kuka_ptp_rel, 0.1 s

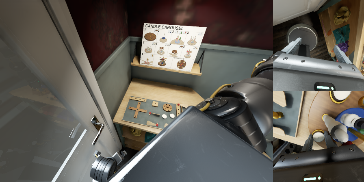R joints 38 100 -131 106 2 -8 -81, 21 -622 40, 0 0 -100, -28 -96 0, 37. L joints -5 5 -55 122 -1 -100 60, 253 -18 60, 13 -22 -97, 7 -97 23, 110. Torso joints 903. Base. Head -38 47. Camera 113 -49 749, 54 -42 -73, -62 -79 0

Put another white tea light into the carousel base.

R: PTP_REL {A1 0.01, A2 0.02, A3 0.01, A4 0.05, A5 -0.02, A6 -0.04, A7 -0.01}
R: GRIP(51.0)
L: PTP_REL {A1 -0.03, A2 0.01, A3 0.04, A4 0.02, A5 0.01, A6 0.01, A7 -0.05}
